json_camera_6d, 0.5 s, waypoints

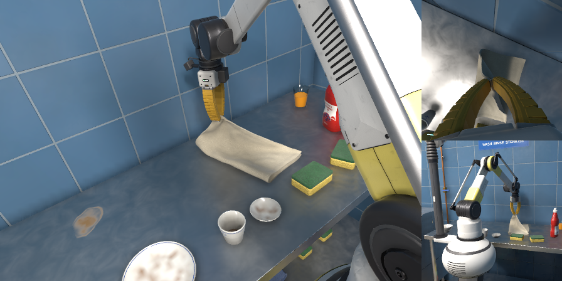R 22 -72 853, 13 82 55, 38 -55 74, 4. Camera 532, -14 -83 -55
{"arm": {"position": [0.022, -0.072, 0.853], "rotation": [-0.916, -0.114, 0.386, 0.381, -0.555, 0.740], "gripper": 0.004}}

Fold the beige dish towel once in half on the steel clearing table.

{"arm": {"position": [0.043, -0.084, 0.924], "rotation": [-0.800, -0.307, 0.516, 0.595, -0.522, 0.611], "gripper": 0.005}}
